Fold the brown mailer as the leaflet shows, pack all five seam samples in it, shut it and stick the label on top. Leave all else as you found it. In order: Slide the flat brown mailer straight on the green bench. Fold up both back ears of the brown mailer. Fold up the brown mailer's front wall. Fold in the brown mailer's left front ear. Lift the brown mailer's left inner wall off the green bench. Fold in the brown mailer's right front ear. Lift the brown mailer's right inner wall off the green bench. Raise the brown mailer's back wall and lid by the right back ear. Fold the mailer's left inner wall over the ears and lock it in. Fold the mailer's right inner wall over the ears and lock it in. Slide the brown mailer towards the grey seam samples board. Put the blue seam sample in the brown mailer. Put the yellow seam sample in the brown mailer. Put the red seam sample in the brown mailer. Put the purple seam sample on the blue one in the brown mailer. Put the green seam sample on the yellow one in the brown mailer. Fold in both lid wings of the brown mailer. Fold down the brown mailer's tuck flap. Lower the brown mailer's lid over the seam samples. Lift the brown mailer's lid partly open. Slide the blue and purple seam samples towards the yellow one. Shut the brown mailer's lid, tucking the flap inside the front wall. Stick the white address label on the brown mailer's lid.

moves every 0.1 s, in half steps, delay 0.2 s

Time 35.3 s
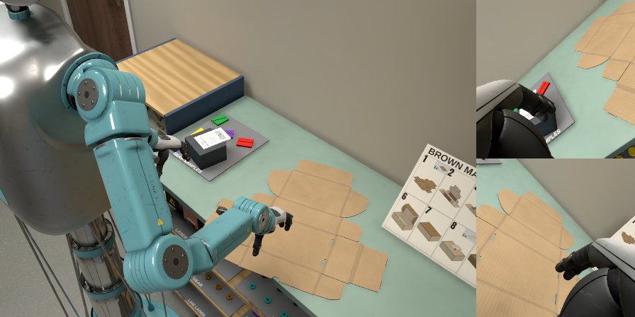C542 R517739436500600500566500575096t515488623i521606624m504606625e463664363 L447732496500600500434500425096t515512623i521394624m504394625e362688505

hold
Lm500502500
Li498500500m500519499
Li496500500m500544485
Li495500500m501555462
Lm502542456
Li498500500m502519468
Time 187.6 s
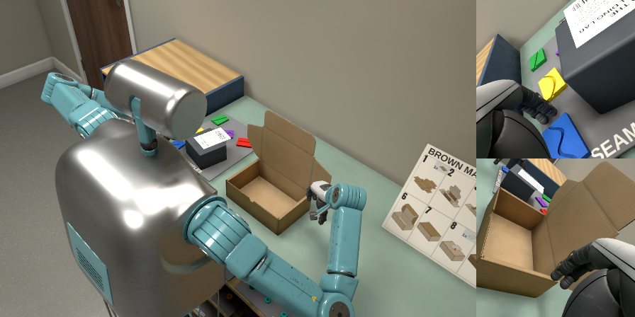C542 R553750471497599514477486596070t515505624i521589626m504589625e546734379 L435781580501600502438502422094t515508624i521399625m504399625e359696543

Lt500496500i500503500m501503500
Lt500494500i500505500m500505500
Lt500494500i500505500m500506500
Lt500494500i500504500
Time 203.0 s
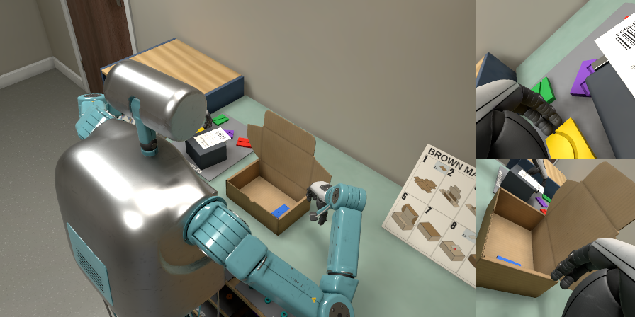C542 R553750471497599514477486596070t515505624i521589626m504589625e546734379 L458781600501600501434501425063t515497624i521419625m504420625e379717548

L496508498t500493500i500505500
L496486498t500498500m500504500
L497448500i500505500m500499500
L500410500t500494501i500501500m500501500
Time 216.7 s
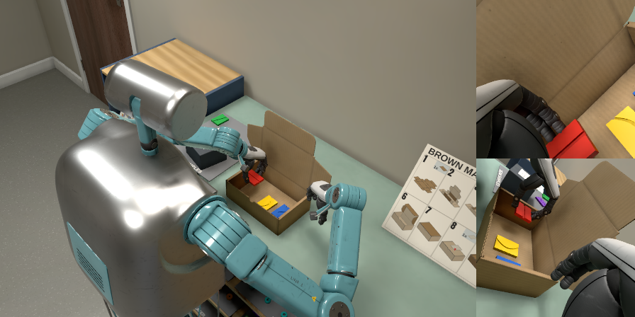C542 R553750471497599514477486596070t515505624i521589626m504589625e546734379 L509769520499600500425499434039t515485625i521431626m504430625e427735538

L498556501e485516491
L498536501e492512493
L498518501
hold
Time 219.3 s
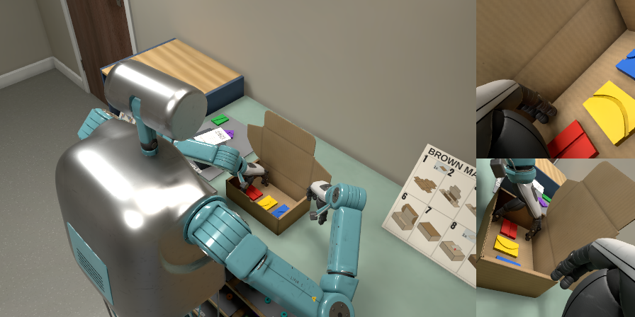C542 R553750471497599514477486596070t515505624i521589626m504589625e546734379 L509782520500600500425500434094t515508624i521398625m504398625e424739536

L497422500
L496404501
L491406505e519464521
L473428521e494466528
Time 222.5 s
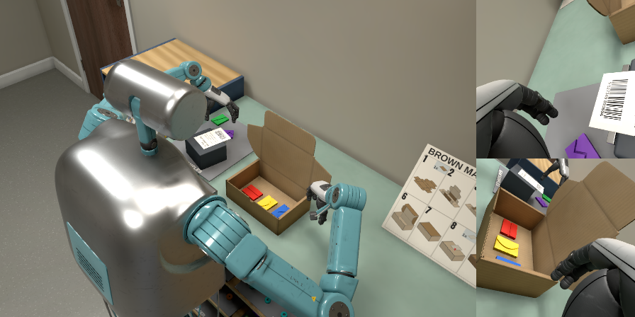C542 R553750471497599514477486596070t515505624i521589626m504589625e545734379 L479765596501600500400501509083t515502624i521404625m504403625e402715554

L515554509t500494500i500506500m500505500
L506544505t500494500i500506500m500505500
L501536502t500494500i500506500m500505500
L501532502500498500500t500494500i500506500m500505500
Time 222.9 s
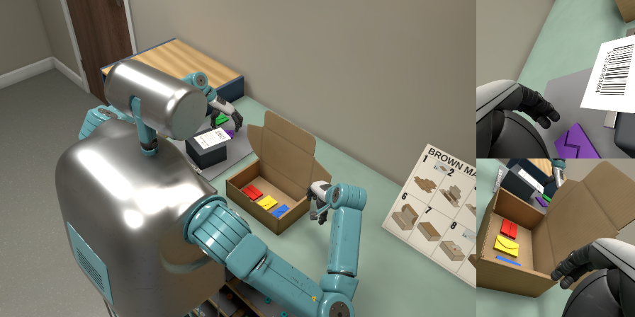C542 R553750471497599514477486596070t515505624i521589626m504589625e545734379 L483777598501600500400501509070t515496624i521411625m504409625e411719552

L501520502t500495500i500506500m500505500
Lt500495500i500505500m500505500
Li500505500m500505500
Lt500499500i500501500m500505500
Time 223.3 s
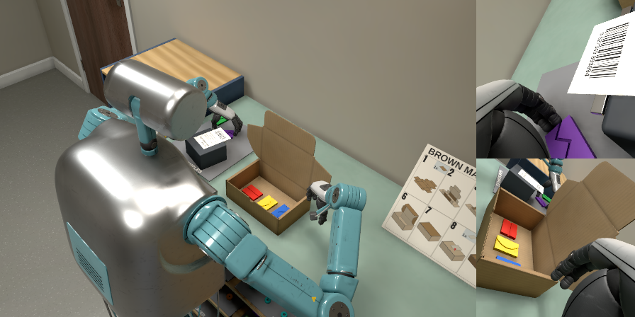C542 R553750471497599514477486596070t515505624i521589626m504589625e545734379 L483781598500600500400500508060t515492624i521419625m504416625e413720552

Lm500505500
Li500499500m500505500
Lm500501500
Lt500493500i500503500
L497508500t500487500i500507500m500502500
Lt500484499i500509499m500503499
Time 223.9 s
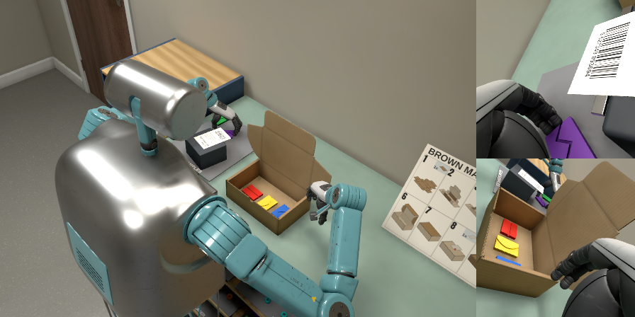C542 R553750471497599514477486596070t515505624i521589626m504589625e545734379 L483781599501600500400501508058t515493624i521419625m504420625e413720552

Lm500504499
L499506498t500484499i500509499m500505499
L500494497
L502476499
L500444500
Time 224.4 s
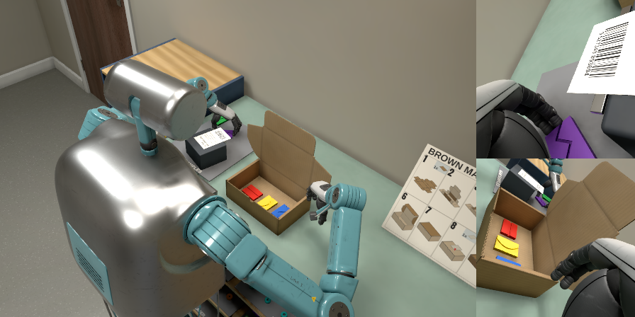C542 R553750471497599514477486596070t515505624i521589626m504589625e545734379 L482781598500600500400500508055t515491624i521421625m504420625e412720552

L498416501e471466518
L500404500e475460517
L500412500e483464513
L500444500
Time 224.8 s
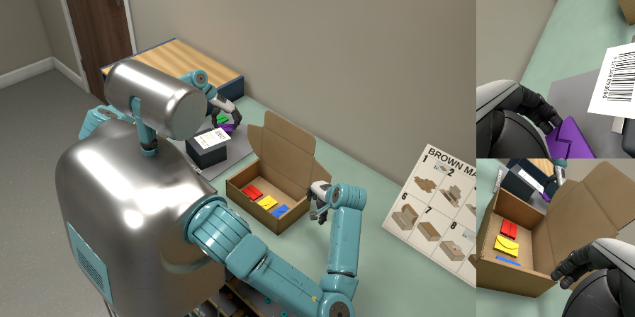C542 R553750471497599514477486596070t515505624i521589626m504589625e546734379 L483767598501600500400501508055t515491624i522421625m504420625e407714555

hold
hold
hold
L499498460500488500500
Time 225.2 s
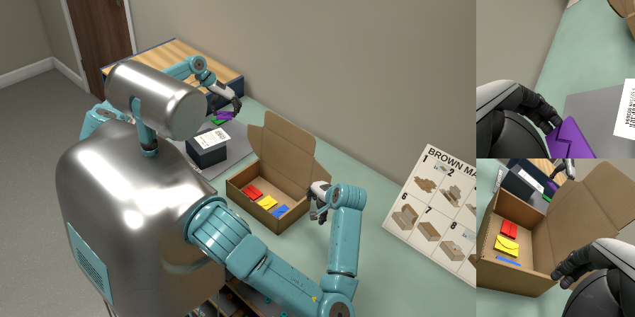C542 R553750471497599514477486596070t515505624i521589626m504589625e546734379 L483758598501600500400501508055t515491624i522421625m504420625e406711556

L499498420501476502500
L496498400501470502500
L497496396499468498500
L498496393497468500500
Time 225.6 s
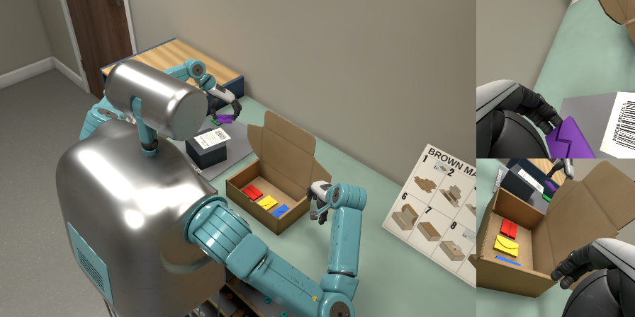C542 R553750471497599514477486596070t515505624i521589626m504589625e546734379 L482758588500600501400500496055t515491624i522421625m504420625e394712555

L498496393497468500500
L499496394497468500500t502485499i499509499
L502498395498470501500
L513498399498472501500
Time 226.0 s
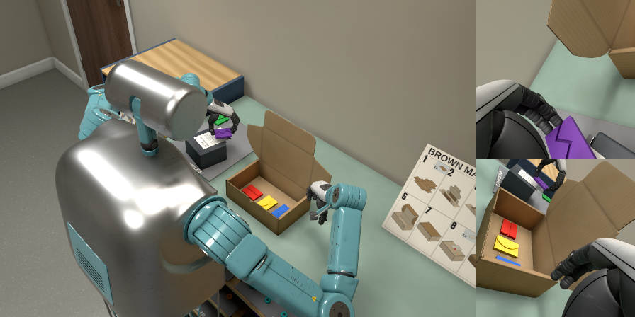C542 R553750471497599514477486596070t515505624i521589626m504589625e546734379 L482757565500600501404500472055t515491624i522421625m504420625e386712553

L526498406498474501500
L545496414500480500500
L561498422500486500500
L571498425498490501500
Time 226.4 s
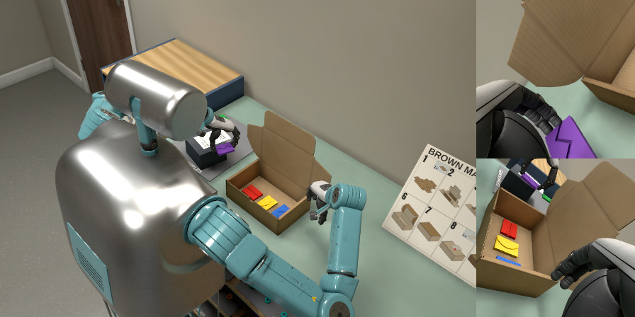C542 R553750471497599514477486596070t515505624i521589626m504589625e546734379 L485756544500600500411500453055t516491624i521421625m504420625e396720552

L574500425498490501500
L575498427500490500500
L574498425500490500500e607516462
L574498425500490500500e605508456
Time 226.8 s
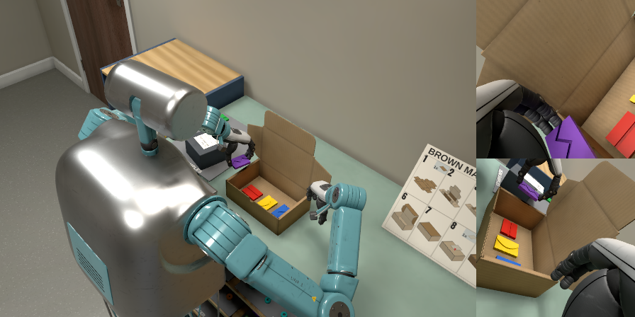C542 R553750471497599513477486596070t515505624i521589626m504589625e546734379 L501756527499600500416499446055t516491624i521421625m504420625e420728546

L575500427502490499500e599506448
L575500427502490499500e596502441
L575498427500490500500e589496436
L567508433499490498500e573496438
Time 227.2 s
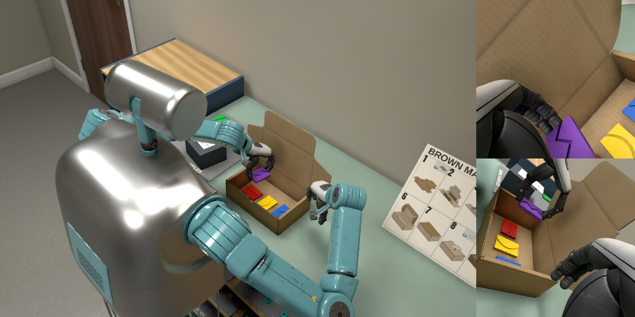C542 R553750471497599513477486596070t515505624i521589626m504589625e546734379 L517756512500600500420500439055t516491624i521421625m504420625e442729535

L556522441499492498500
L537546463t500485499
L518572484502498499500
L505584496
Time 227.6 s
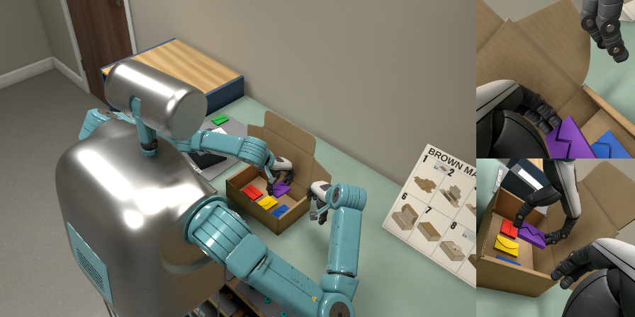C542 R553750471497599513477486596070t515505624i521589626m504589625e546734379 L530759498499600499425499434055t516491624i521421625m504420625e455730523

L500582500
L498564501
L498542501
L498522501
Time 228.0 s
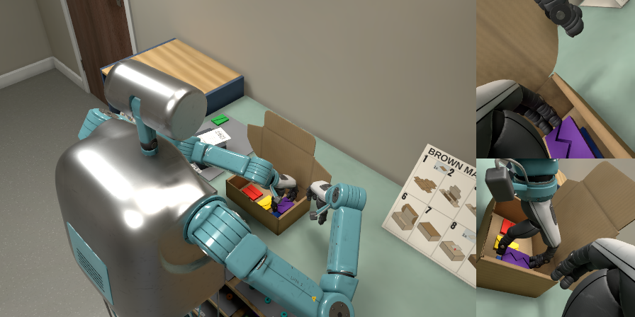C542 R553750471497599514477486596070t515505624i521589626m504589625e546734379 L532776497499600500425500434055t516491624i521421625m504420625e451736520

L500508500
hold
hold
Lt500487499i500508499
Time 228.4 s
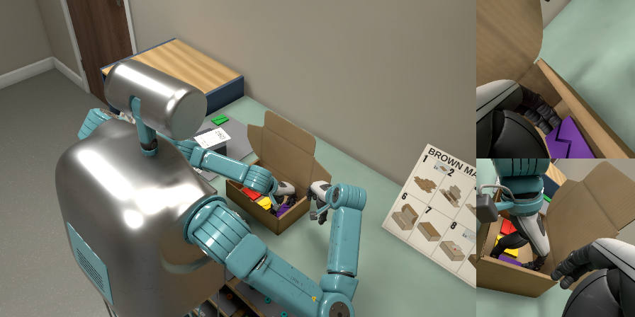C542 R553750471497599514477486596070t515505624i521589626m504589625e546734379 L532780497500600500425500434057t515492624i521420625m504420625e451737519

Lt500495500i500503500m500502500
Lt500501500i500499500m500499500
L500500500t500501500i500499500
Lt500502500i500498500m500498500
Lt500502500i500498500m500498500
Lt500504500i500495500m500495500
Lt500508500i500489500m500489500
Lt500513500i500485500m500485500
Lt500512500i500489501m500485500
Lt500507500i500492500
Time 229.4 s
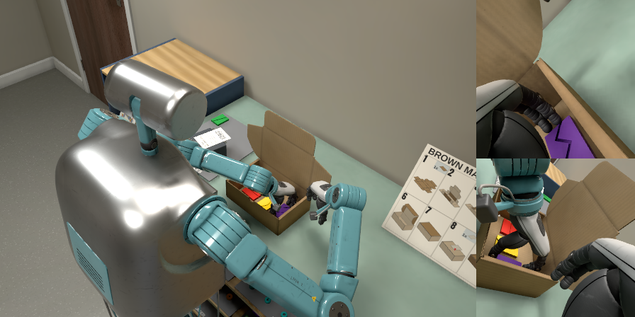C542 R553750471497599514477486596070t515505624i521589626m504589625e546734379 L532780497500600500425500434072t515498624i521411625m504411625e451737519

Li500496500
hold
hold
L500498500
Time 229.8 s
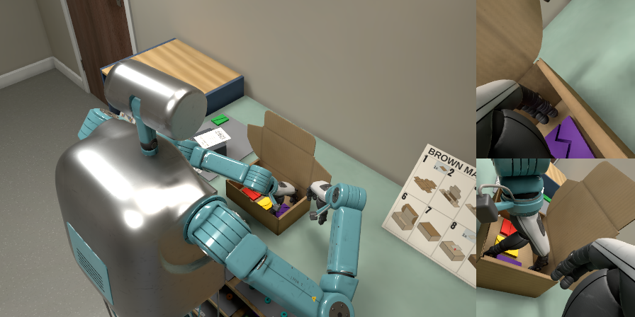C542 R553750471497599514477486596070t515505624i521589626m504589625e546734379 L532780497500600500425500434094t515508624i521399626m504399625e451737519

hold
L500494500e504492505
L499462498e509484511
L499422498e517474515
L491404502e516468518
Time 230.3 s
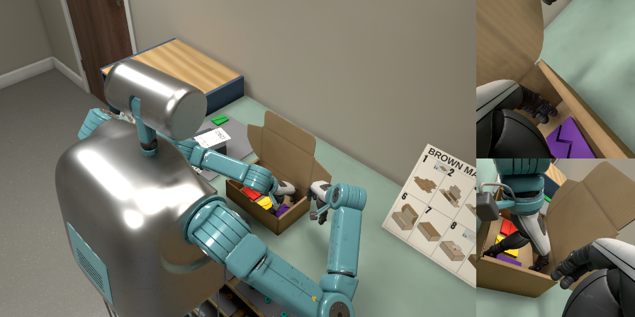C542 R553750471497599514477486596070t515505624i521589626m504589625e546734379 L532776497500600500425500434094t515508624i521399626m504399625e451735520

L485406509e512468521
L468434530
L448466550
L433488567
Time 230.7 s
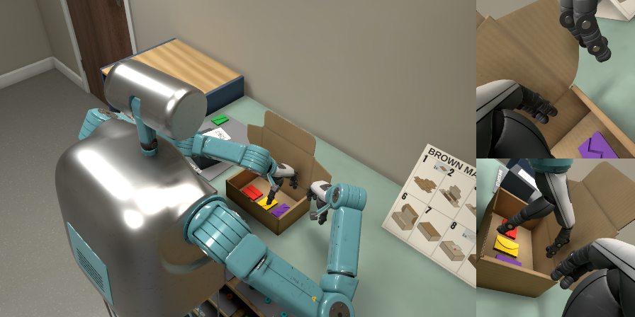C542 R553750471497599514477486596070t515505624i521589626m504589625e546734379 L528758499500600500425501434094t515508624i521399626m504399625e452730526

L426496575
L423498577e413498560
L423500577e407492557
L423500577e404488549
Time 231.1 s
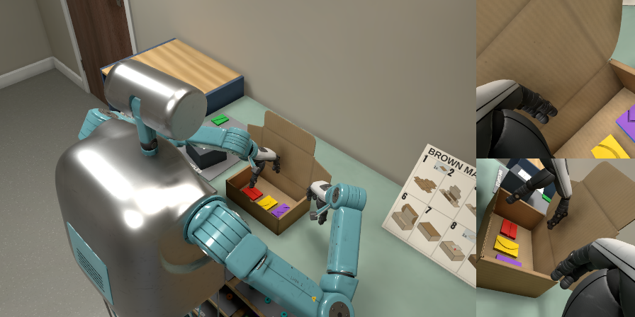C542 R553750471497599514477486596070t515505624i521589626m504589625e546734379 L512756515500600500425501434094t515508624i521399626m504399625e436731538

L423500577e399486543
L426500578e396480535
L426500578e394472529
L427500579
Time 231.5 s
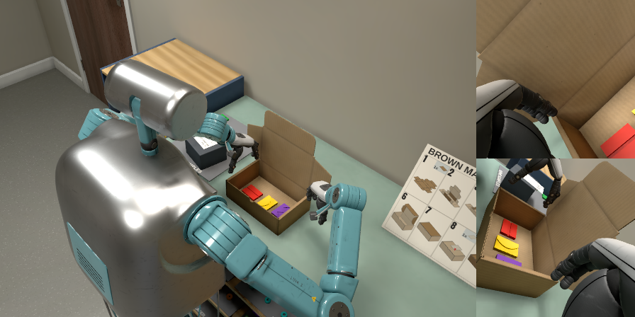C542 R553750471497599514477486596070t515505624i521589626m504589625e546734379 L496756532500600500425500434094t515508624i521399626m504399625e414727548

L433502583
L447500589
L461500596
L470500602
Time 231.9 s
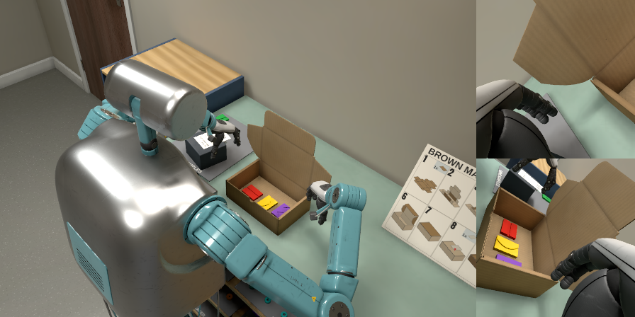C542 R553750471497599514477486596070t515505624i521589626m504589625e546734379 L482756550500600500425500434094t515508624i521399626m504399625e393720551

L475502605
L477500607
L477500607
L478500606
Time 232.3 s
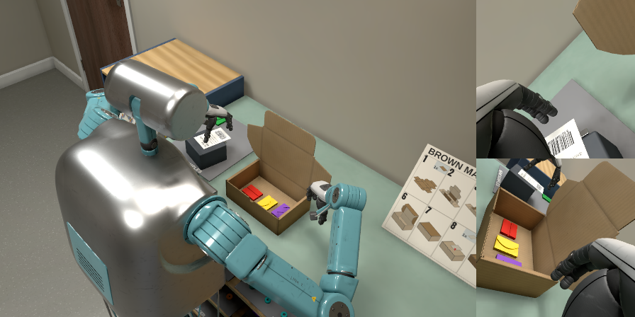C542 R553750471497599514477486596070t515505624i521589626m504589625e546734379 L476756572499600500425500434094t515508624i521399626m504399625e385713552

L478500606502502499500
L478500606
L478500606502500499500e519490508
L488512593
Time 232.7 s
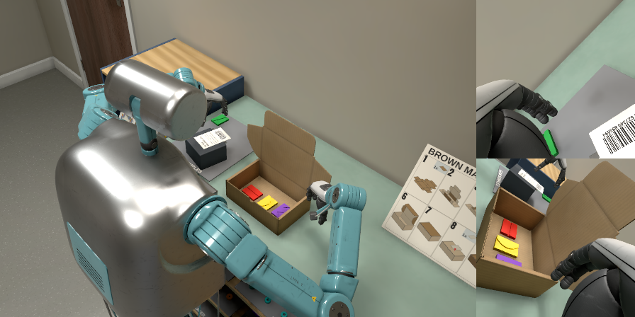C542 R553750471497599514477486596070t515505624i521589626m504589625e546734379 L471756595500600500424500435094t515508624i521399626m504399625e385711553

L502526577
L506526546
hold
hold
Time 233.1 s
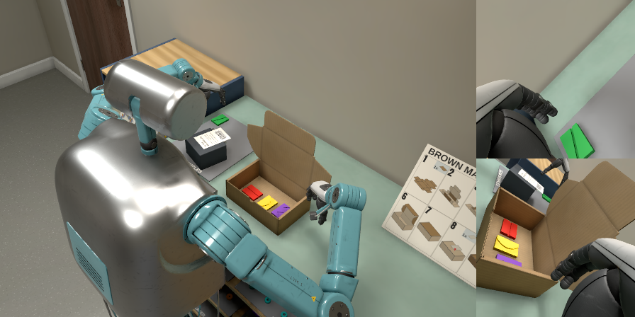C542 R553750471497599513477486596070t515505624i521589626m504589625e545734379 L470760612500600500424500435094t515508624i521399626m504399625e393712554

hold
L512528519t500499500i500501500m500502500
L525554539500498500500t500496500i500504500m500506500
L532564544t500496500i500504500
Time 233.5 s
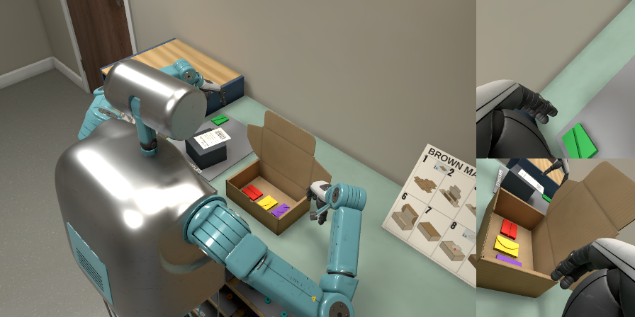C542 R553750471497599514477486596070t515505624i521589626m504589625e545734379 L471762613500600501424501435093t515508624i521399626m504399625e395713554

L528560539502498499500t500496500i500504500m500506501
L518552524502498499500t500496500i500503500m500505501
L509544511t500496500i500503500m500505500
L502538503t500496500i500503500m500504500
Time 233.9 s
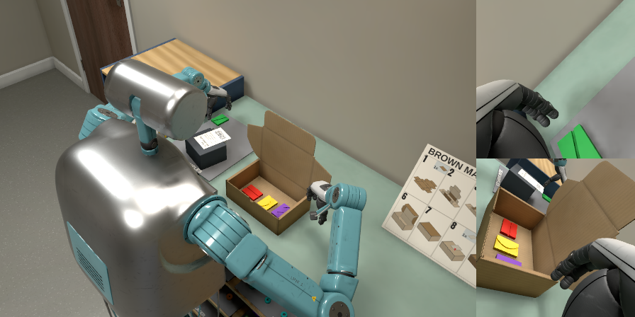C542 R553750471497599514477486596070t515505624i521589626m504589625e545734379 L476775621501600500425501434081t515502625i521405626m504406626e409717553

L500532500t500496500i500503500m500504500
L500520500t500496500i500503500m500505500
L500508500t500496500i500503500m500505500
Li500503500m500505500
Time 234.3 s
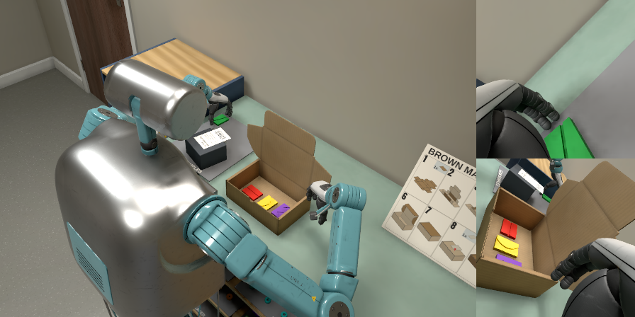C542 R553750471497599514477486596070t515505624i521589626m504589625e545734379 L477781622501600501425501433073t516498625i521409626m504411625e413719552

Lt500495500i500503500m500505500
Li500503500m500505500
Li500503500m500505500
Lt500495500i500503500m500505500
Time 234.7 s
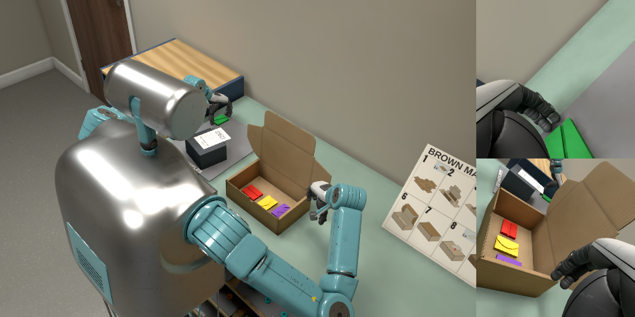C542 R553750471497599514477486596070t515505624i521589626m504589625e545734379 L477781622501600501425501433067t516496624i521412626m504416625e413719552

Lt500495500i500503500m500505500
Lt500495500i500504500m500505500
Lt500494500m500505500
L500508500i500504500m500505500
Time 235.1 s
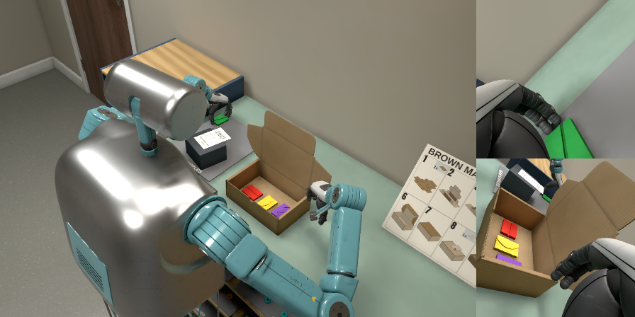C542 R553750471497599514477486596070t515505624i521589626m504589625e545734379 L477781622501600501425501433061t516495624i521416626m504420625e413719552

Lt500499500i500504500m500499500
Li500504500m500499500
Li500505500
L498496497
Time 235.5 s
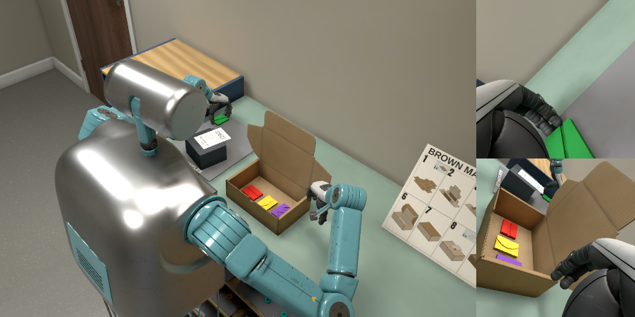C542 R553750471497599514477486596070t515505624i521589626m504589625e545734379 L477781622501600501425501433059t516494624i521419626m504421625e413719552

L498478497i500505500
L500444500t500496500i500501499m500501500
L500416500t500490500i500504499m500502499
L500404500t500485500i500507499m500504499
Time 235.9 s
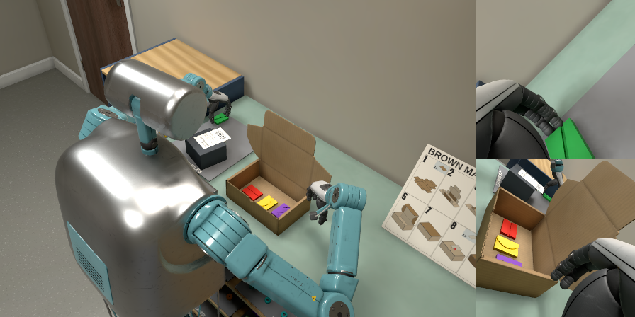C542 R553750471497599514477486596070t515505624i521589626m504589625e545734379 L477775622501600501425501433058t516495624i521422626m504421625e410717553

L500410500t500485499i500509499m500504499
L500444500t501485499i500510499m500505499
Le498488507
hold
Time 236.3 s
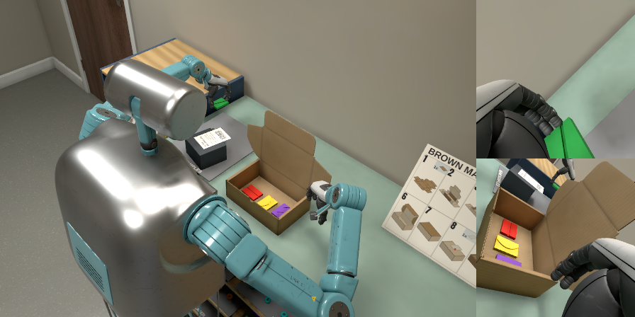C542 R553750471497599514477486596070t515505624i521589626m504589625e545734379 L476758622501600501426501433055t515492624i521422625m504421625e406711556

hold
L503498455
L506496409
L505498389498498501500
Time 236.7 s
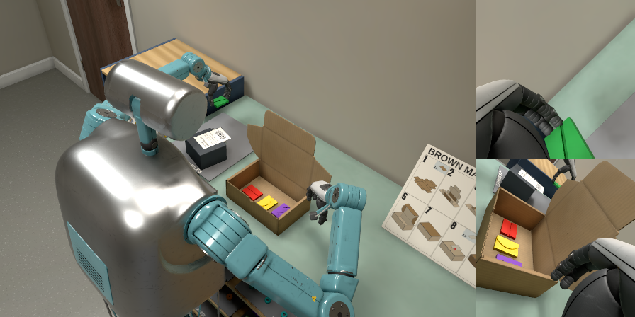C542 R553750471497599514477486596070t515505624i521589626m504589625e546734379 L477758618501600501425501433055t515492624i521422625m504421625e403711556

L507498388498498501500
L508500390
L507500391
L505498389
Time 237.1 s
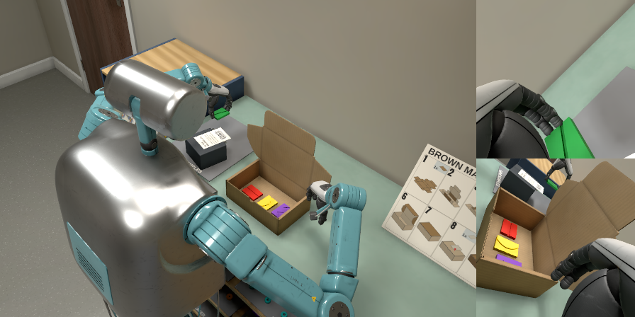C542 R553750471497599514477486596070t515505624i521589626m504589625e546734379 L478757594500600501426501433055t515492624i521422625m504421625e391713554

L507498388498498501500e489502496
L507498391
L508498393
L509500391
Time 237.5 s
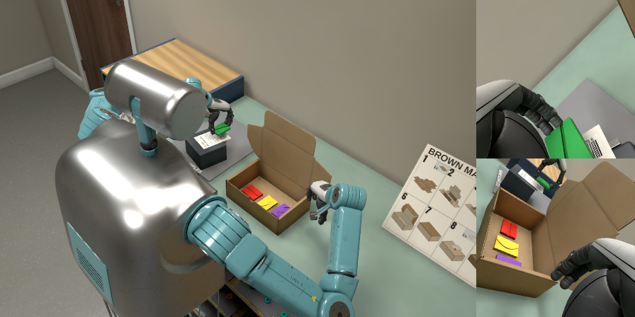C542 R553750471497599514477486596070t515505624i521589626m504589625e545734379 L480756571500600501427501432055t515492624i521422625m504421625e388714552

L515498395498500501500
L528498400
L544498407
L562498417e595534489
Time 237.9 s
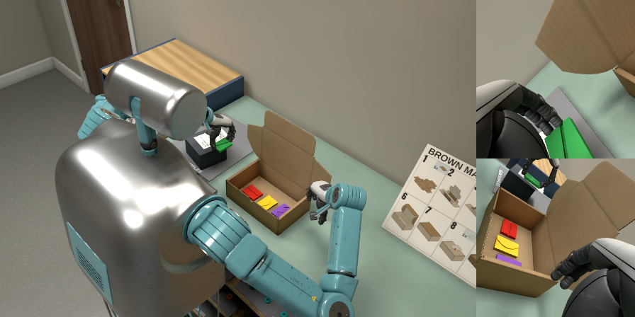C542 R553750471497599514477486596070t515505624i521589626m504589625e545734379 L483756548500600501427500432055t515492624i521422625m504421625e395720551

L573498421498502501500e606528483
L577498423e610524475
L578498424500502500500e607518468
L580498423500504500500
